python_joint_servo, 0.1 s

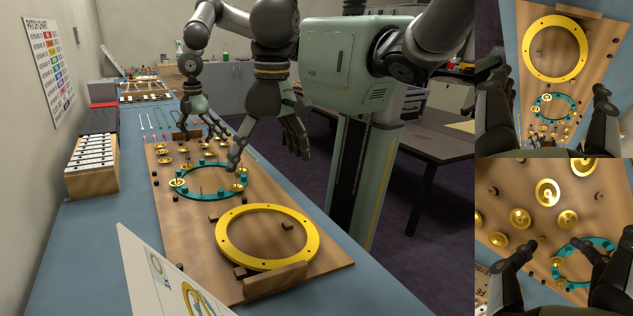R joints 115 30 -117 105 -70 18 23, 515 -149 902, -2 2 -100, -78 63 3, 53, tips 0 -37 145, 23 102 129, 0 35 147, -23 102 129. L joints 136 43 -128 107 -77 29 -34, 510 280 1013, 0 0 -100, 100 0 0, 126, tips 0 76 145, 23 -74 147, 0 -74 147, -23 -74 147. Torso joints 660. Base. Camera 769 685 1239, -39 -81 -43, -90 44 0
right.servo_j([2.000, 0.522, -2.049, 1.839, -1.214, 0.310, 0.394])
right.gripper.move(0.053)
right.move_thumb(0.000, -0.037, 0.145)
right.move_index(0.023, 0.102, 0.129)
right.move_middle(0.000, 0.035, 0.147)
right.move_ring(-0.023, 0.102, 0.129)
left.servo_j([2.372, 0.746, -2.239, 1.865, -1.337, 0.511, -0.588])
left.gripper.move(0.126)
left.move_thumb(0.000, 0.076, 0.145)
left.move_index(0.023, -0.074, 0.147)
left.move_middle(0.000, -0.074, 0.147)
left.move_ring(-0.023, -0.074, 0.147)
torso.move(0.660)
base.move(0.000, 0.000, 0.000)

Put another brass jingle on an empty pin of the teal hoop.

right.servo_j([2.018, 0.633, -2.057, 1.950, -1.228, 0.275, 0.483])
right.gripper.move(0.054)
right.move_index(0.023, 0.102, 0.130)
right.move_middle(0.000, 0.034, 0.147)
right.move_ring(-0.023, 0.102, 0.130)
left.servo_j([2.369, 0.746, -2.240, 1.866, -1.335, 0.508, -0.587])
torso.move(0.661)
